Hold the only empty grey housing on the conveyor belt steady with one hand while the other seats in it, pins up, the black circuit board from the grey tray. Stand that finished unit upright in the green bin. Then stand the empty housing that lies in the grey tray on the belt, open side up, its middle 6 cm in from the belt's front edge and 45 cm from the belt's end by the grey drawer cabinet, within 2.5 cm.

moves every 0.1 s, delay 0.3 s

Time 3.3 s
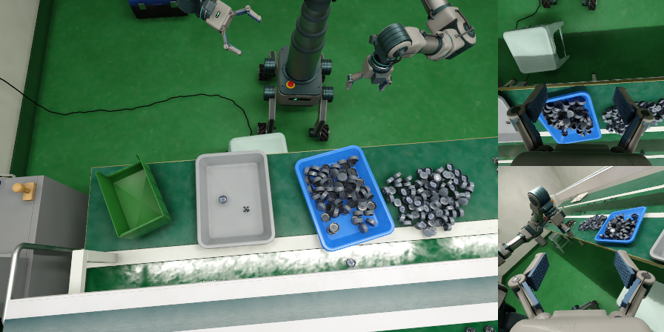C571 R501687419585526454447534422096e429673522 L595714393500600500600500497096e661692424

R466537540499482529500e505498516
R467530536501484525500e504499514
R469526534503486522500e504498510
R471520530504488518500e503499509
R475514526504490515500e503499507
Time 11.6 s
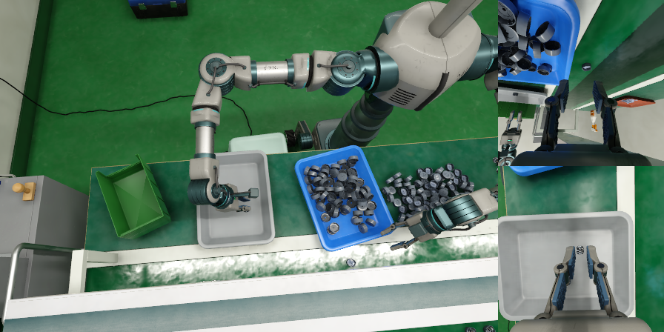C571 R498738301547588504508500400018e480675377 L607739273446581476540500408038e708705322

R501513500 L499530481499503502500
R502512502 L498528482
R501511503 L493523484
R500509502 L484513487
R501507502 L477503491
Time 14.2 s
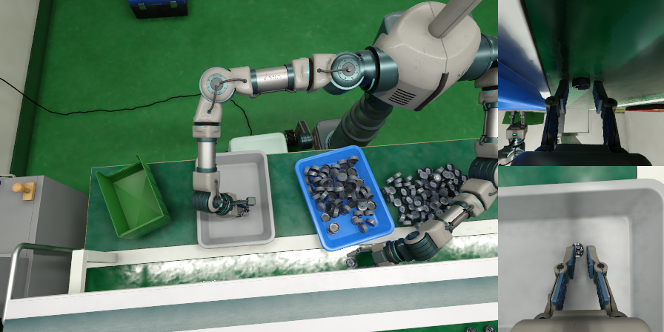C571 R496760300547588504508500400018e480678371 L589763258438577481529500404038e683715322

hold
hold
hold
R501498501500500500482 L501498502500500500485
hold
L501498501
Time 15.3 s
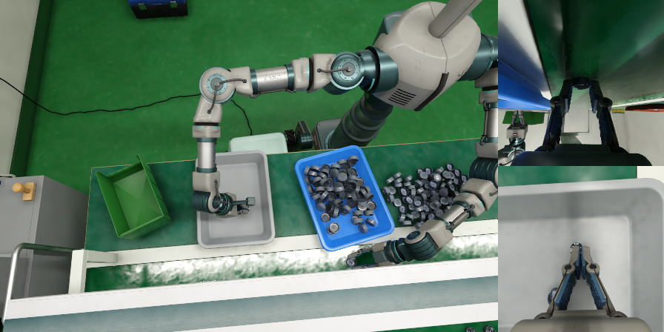C571 R496760300547588504508500400000e480678371 L590763258439577481529500404027e684715322

R502480501
R501480501
R501484501
R501491500
hold
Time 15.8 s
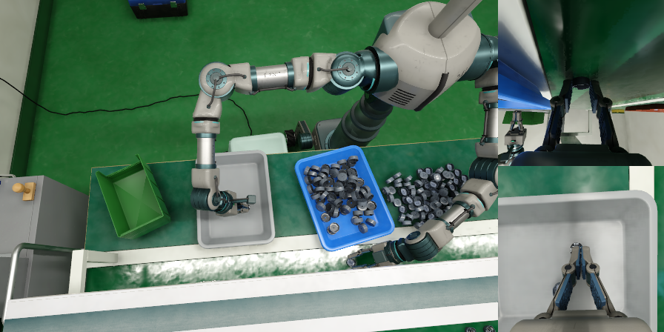C571 R497752301547588504508500400000e480676374 L590763258439577481529500404027e684715322

R501498501
hold
R501492501 L501498502
R503478499500501500500e499503502 L501498502499502501500
R510472493500504500500 L501498502499504501500
R524482482500510500500 L501498502500504500500
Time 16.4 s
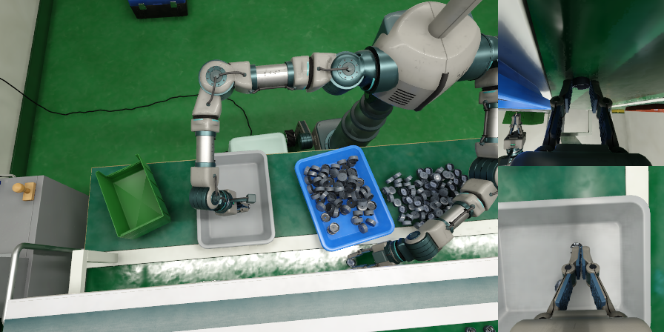C571 R497750300547588504508500400000e480676375 L590763258439577481529500404027e684715322

R537496473500514500500
R540504469500516500500
R539505469499517500500
R540505468499518500500
R541505468499518500500
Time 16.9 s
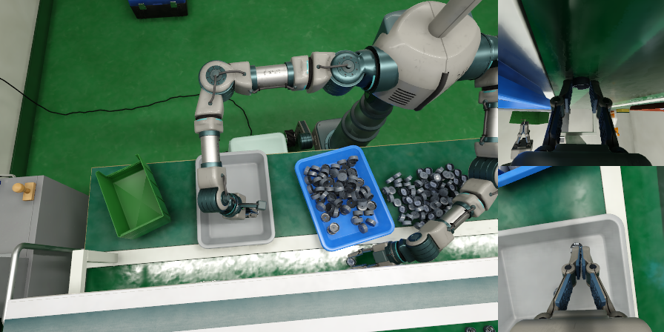C571 R508743291547588497492501400000e481677370 L590763258438576484524500403027e683715322

R542507468499516500500
R540509470499514500500
R540511472499510500500 L501498501
R539511474499506500500
R539512475499503500500
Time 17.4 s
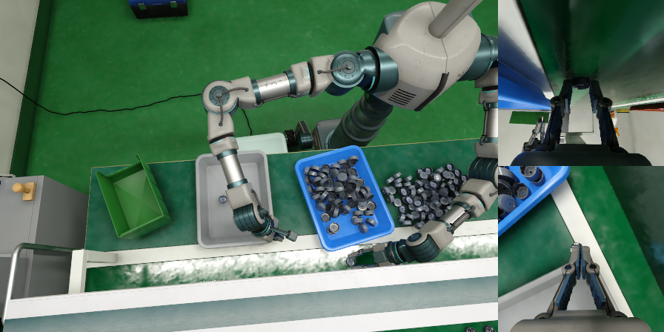C571 R529747273543589483462501408000e484682356 L590763258438576484525500403027e683715322

R540512478
R539510483499501500500e518508469
R539507489
R539502494
R538500498
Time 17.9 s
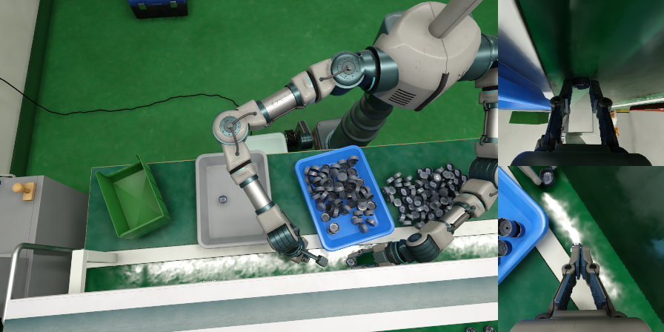C571 R551754259542588479454501411000e492687338 L590763258438576484525500403027e683715322

R537498499
R534498500
R531499501
R527500501
R522500501
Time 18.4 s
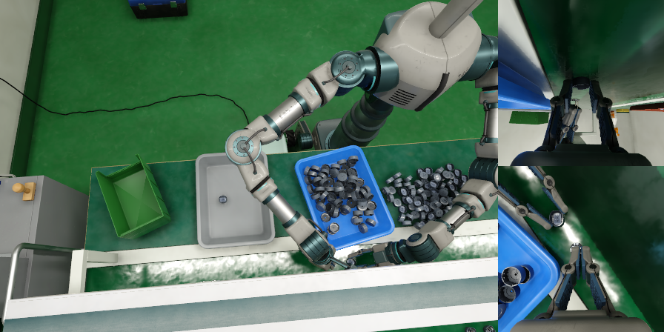C571 R571756256542588479454500411000e500690328 L590763258438576484525500403027e683715322

R515499501
R507499501
R503498501
hold
hold
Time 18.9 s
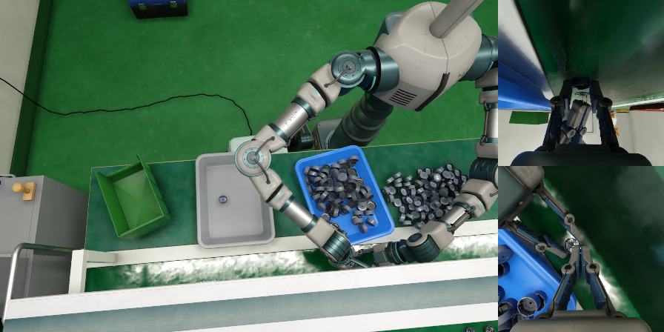C571 R582757256542588479454500411000e504691323 L590763258438576484525500403027e683715322

R504498502500499500500
R506499504
R506501503
R503502502
R502502502
R501501502
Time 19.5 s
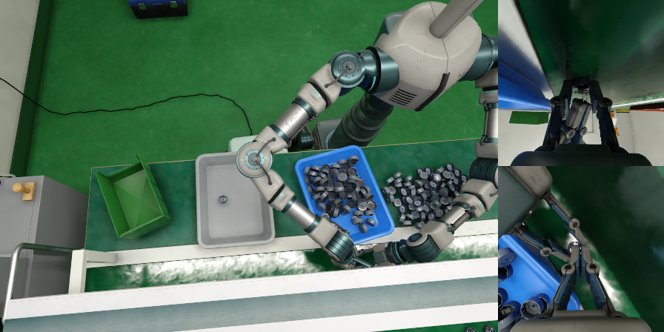C571 R584757257542588479455500411000e505692323 L590763258438576484525500403027e683715322

hold
R501499501
hold
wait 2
R500499502
R499499503
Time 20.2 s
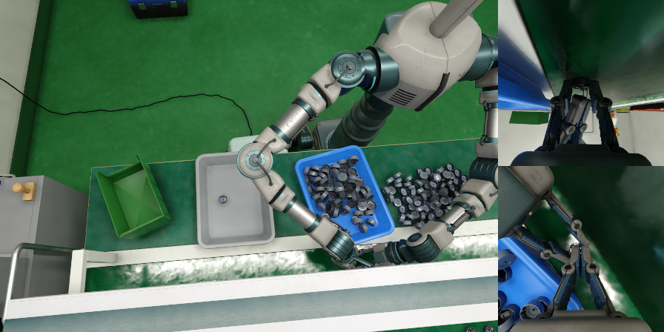C571 R584758257542588479455500411000e505692322 L590763258438576484525500403027e683715322

R498499503
R500499501
hold
R501500500
R501501500e502499497
R501502501
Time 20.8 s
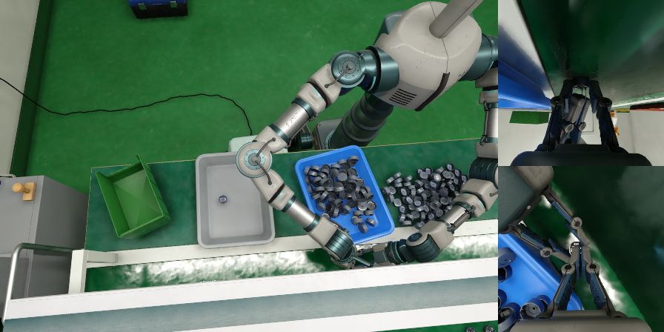C571 R584759257542588479454500411000e505692323 L590762258437576484524500403026e683715322

R501502501
R501502501
hold
R501501502
hold
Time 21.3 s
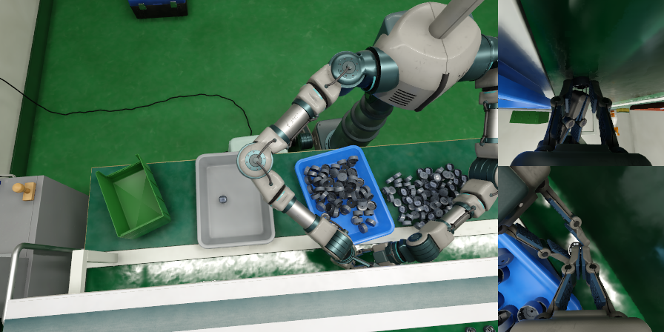C571 R584760257542588479454500411000e505692322 L590762258437576484524500403026e683715322

hold
R501500501500500500514
R501498500500500500503
R501497500
R501495500
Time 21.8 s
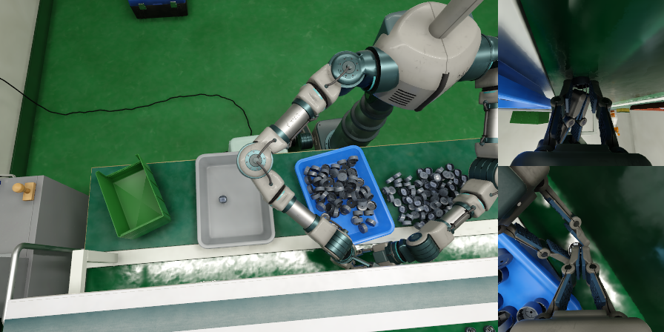C571 R584760257542588479454500411000e505692322 L590762258437576484524499403026e683715322

hold
R501497501
hold
L500500501500500500496
L500500501500500500509
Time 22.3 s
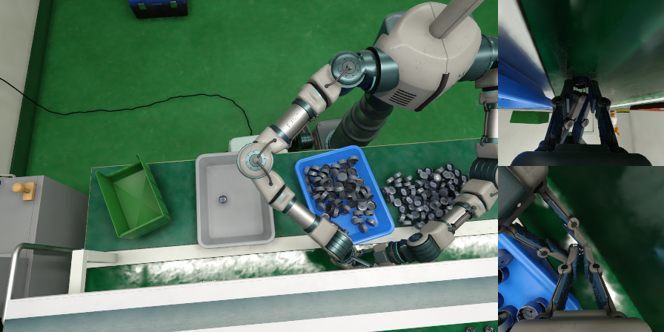C571 R584760257542588479454500411008e505692322 L590762258437576484524500403023e683715322

L500500501500500500490
hold
hold
L499500501500500500518
hold
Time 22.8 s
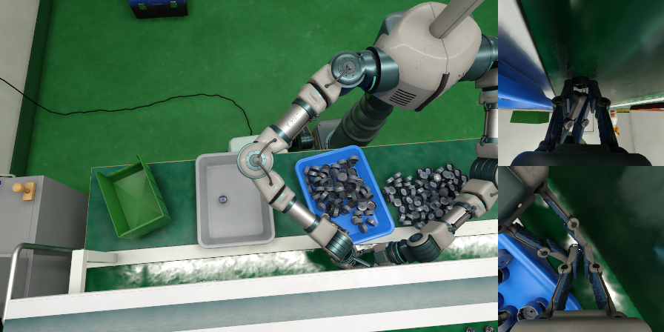C571 R584760257542588479454500411007e505692322 L590762258437576484524500403023e683715321

hold
hold
hold
hold
L506496503
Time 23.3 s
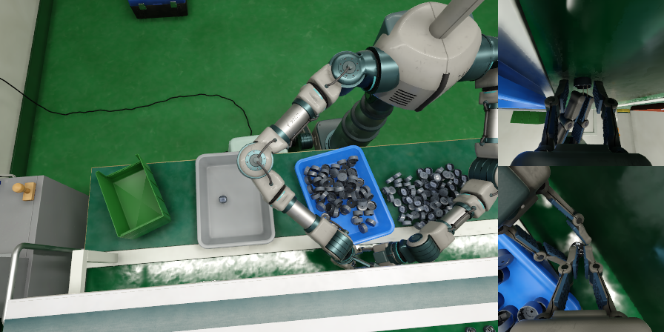C571 R584760257542588479454500411008e505692322 L590763258437576485524500403040e683715322

L513493505
L519492505
R501498501 L522492505
L520493505500500500500
L515495504
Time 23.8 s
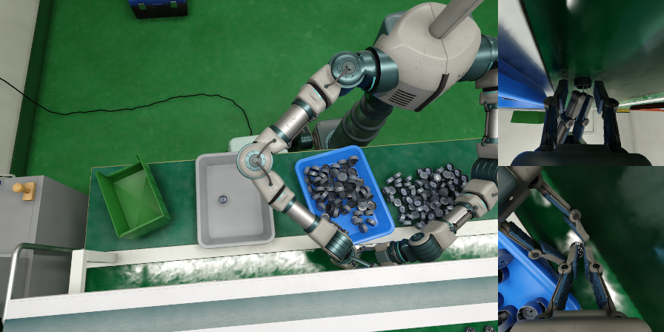C571 R584760257542588479455500411008e505692322 L593761259437576484524500403040e688715322

L510497503
hold
L501498501
hold
hold
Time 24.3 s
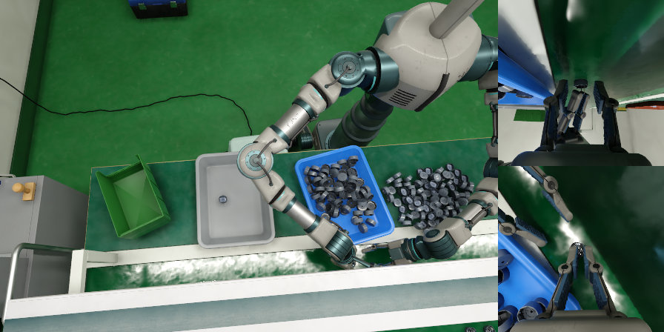C571 R584760257542588479454500411008e505692322 L601759261437576484524500403040e695715323

R501498501500500500527 L516499506
L532500510e529501508
R503499502501504502500 L543500512e537500512
R504500503502508504500 L548497514
R505500503502512505500 L547491519
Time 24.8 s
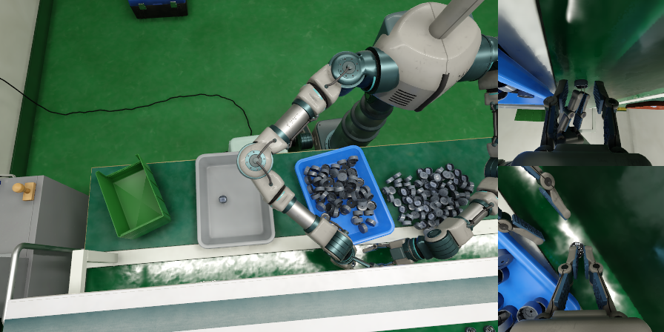C571 R584760256542588479454501411015e505692322 L605759262438577484524500403040e702716325

R506501503503513506500 L540483525
R505501502503512505500 L525472530
R503502501503509504500 L512464532
R501505501502505502500 L505464531
R501507501500503501500 L504468526e515486503
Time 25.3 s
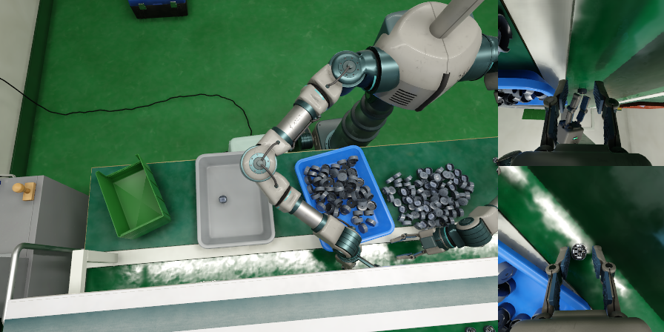C571 R586761257531592476439500421035e509691319 L628755272437576484525499403040e724714334

L503476520e511488502
R501500502 L503483514
L502490508
hold
hold
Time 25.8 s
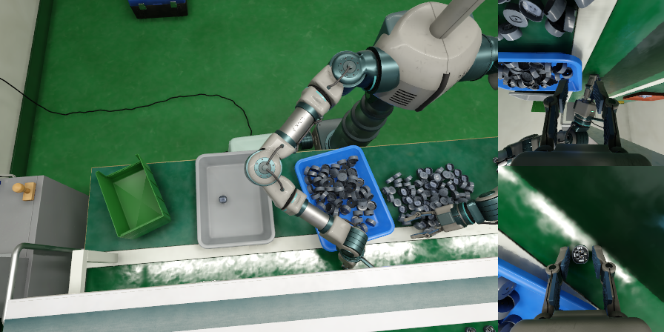C571 R587763257526593476433500426035e510693318 L631739285438576484524499403040e732707337

hold
R501498501500500500482
hold
hold
hold
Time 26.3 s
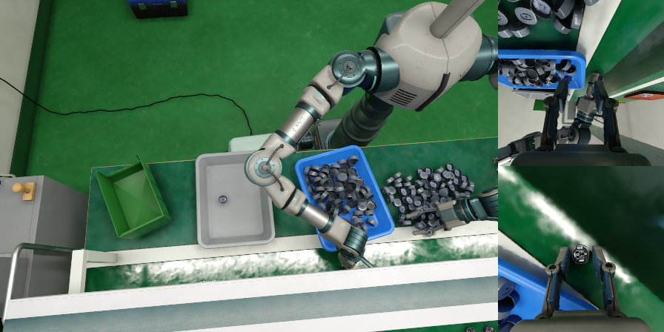C571 R587764257527593476433500426035e510693318 L631738286437576484524500403040e732707337

hold
R500496501
R499493501500500500490
R499490502
R500487502
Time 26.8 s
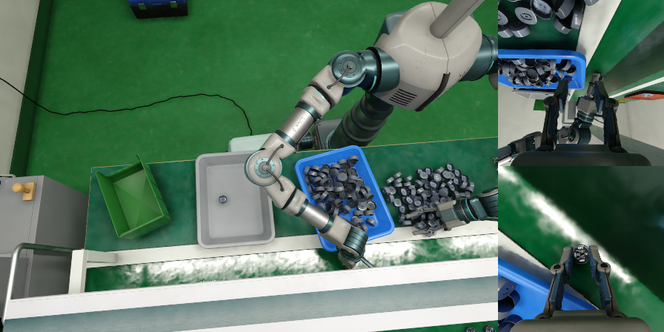C571 R587763257527593476433500426025e510693318 L631738286437576484524500403040e732707337

R500486502
R500488501
R500493501
hold
hold
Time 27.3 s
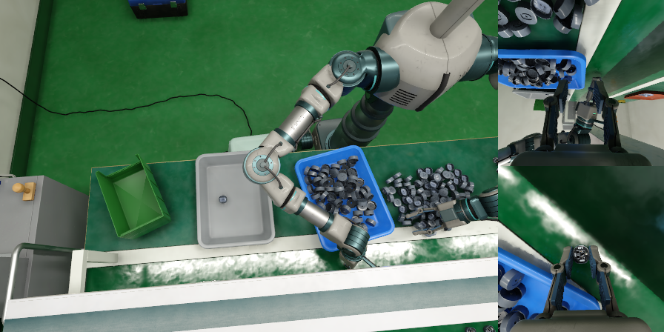C571 R586758258527593476433500426025e509690318 L631738286437576484524500403040e732707337

R501498501
R501497501 L501497501
Re502500497 Le499503498
Re501503497 Le500505497
Re500507498 Le500507496
R501497501e500509498 L500497501e500507495
Re499510497 Le500509494
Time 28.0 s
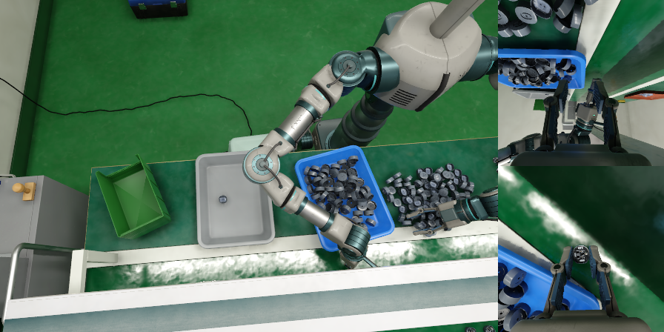C571 R586757258527593476433500426025e509691318 L631738286437576484524500403040e732708336

Re499511497 Le500510493
Re499513497 Le500512493
Re499513496 Le500512492
R501497501e499514496 Le500513491
Re499515496 Le500513491
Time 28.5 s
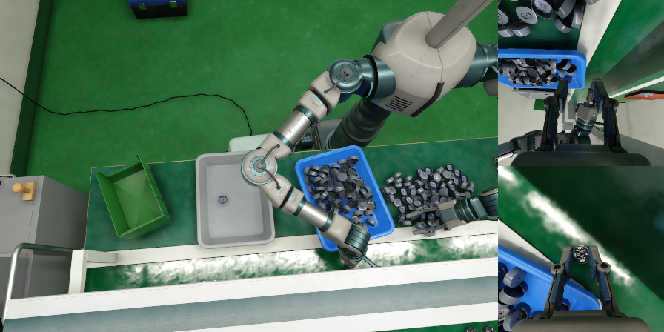C571 R586757258527593476433500426025e507696318 L631737286437576484524500403040e733713333

Re499515496 Le500513491
Re499515495 Le500513491
Re500516495 Le499513490
Re500516495 Le499513490
Re500515494 Le499513490
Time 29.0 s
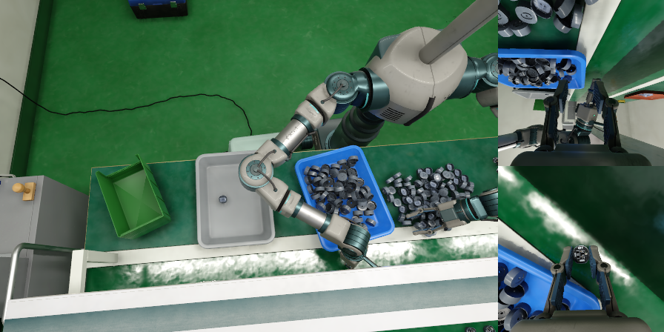C571 R586757258527593476433500426025e506704316 L631737286437576484524500403040e733720329

Re500515494 Le499513490
R500499501e500516494 Le499513490
R500499501e501515494 L500499501e499513490
Re501513494 L501500501e499511492
R501499501e502510495 Le499509494
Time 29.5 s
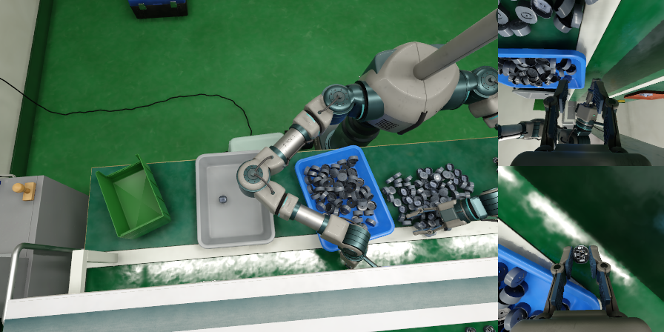C571 R586757258527593476433500426025e504712314 L631737286437576484524500403040e733726323

Re502507495 Le499506496
hold
L500500501
hold
hold
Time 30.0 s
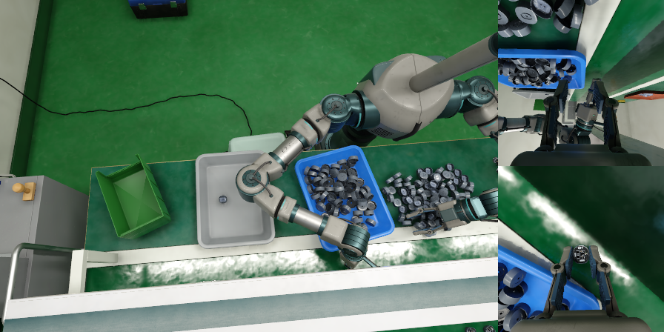C571 R586757258527593476433500426025e504716313 L631738286437576484524500403040e733729320

hold
R487501499 L501499501
R472502497
R459500495
R452499493
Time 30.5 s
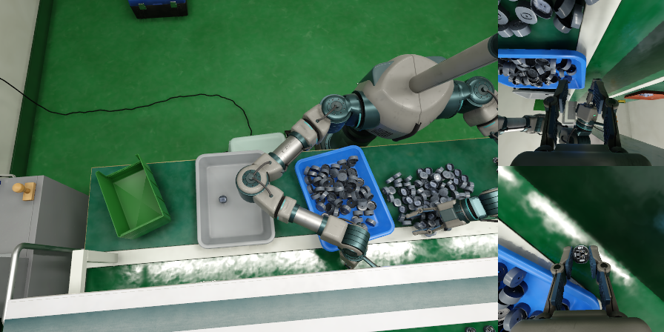C571 R586757258527593476433500425025e503716314 L631738286437576484524500403040e733729320

R451498494
R452498495
R454497495500500501500
R456497498
R460493508
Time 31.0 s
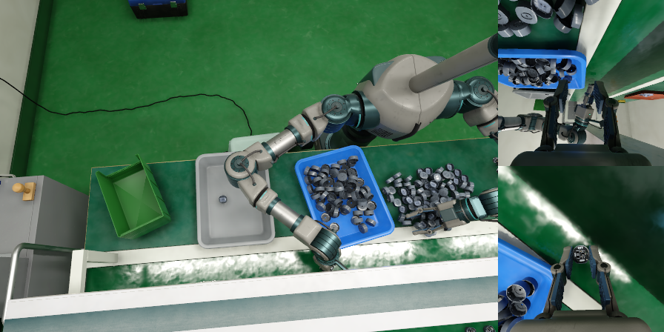C571 R561758254527593476433500426025e493717328 L631738286437576484524500403040e733729320

R465488521
R476482534
R485479543500501500500
R482480542501506500500
R473482536501512500500e491500538
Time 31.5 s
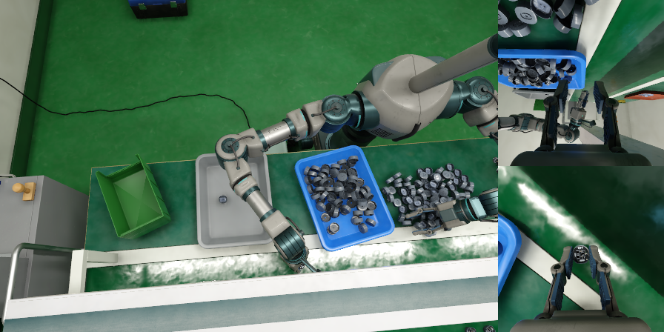C571 R539755259527593476433500426025e486715344 L631738286437576484524500403040e733730320

R468485526501516500500e494504532
R467489518501518500500e497504526
R468490514501518500500e498501523
R468492513501519500500
R469492512500519501500
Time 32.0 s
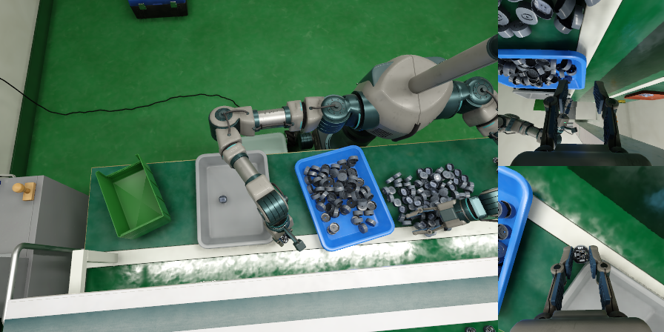C571 R526746277522593471420500439025e482715365 L631738286437576484524500403040e733730320

R469492513500518501500
R469491513500518501500
R468491513500518500500
R469491514500518500500
R469490515500518501500
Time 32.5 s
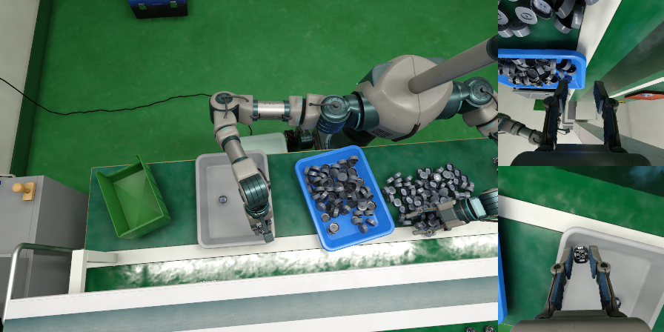C571 R508742284511593466404500470025e482715378 L631738286437576484524500403040e733730320

R469490515500518501500e501503511
R469490514500518500500
R468491515501519500500
R469491515501518501500
R469490514500518501500
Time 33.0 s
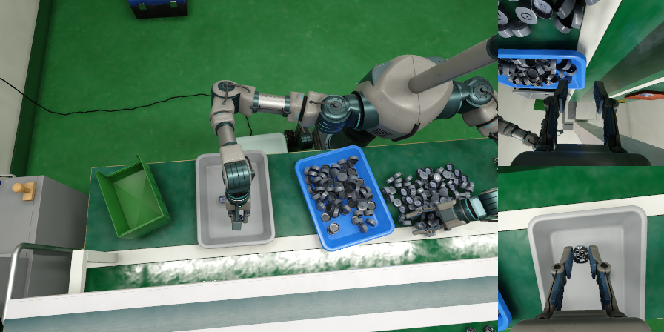C571 R490738292499593464400500504025e483716386 L631738286437576484524500403040e733730321

R469491513500518501500
R469492513500518501500e501498503
R469492514500518500500e501499502
R469492515500519500500e500500499
R469491515500518501500
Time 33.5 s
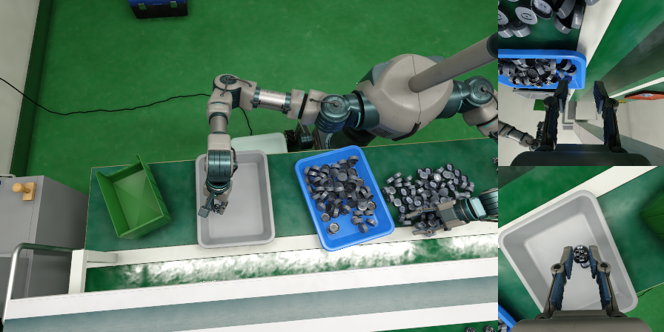C571 R473734299487594468408500538025e484714391 L631738286437576484524500403040e733730320

R469489514500518501500
R470489513500519501500
R470490512500518501500
R467490513500518501500
R463491513500518501500e497497486
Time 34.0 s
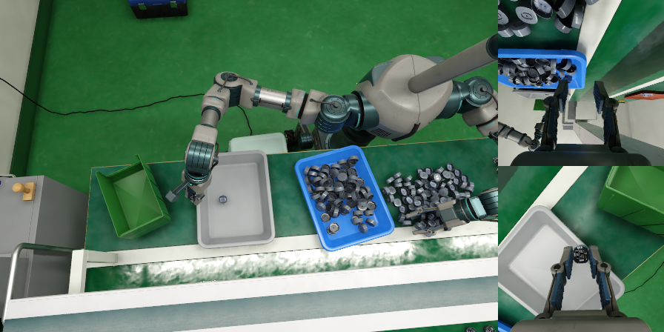C571 R455730306477594474426501567025e484713391 L631738286437576484524500403040e733730320

R460492510500518501500
R456497501500514501500
R454503491500509501500
R455509484500505502500
R459514482
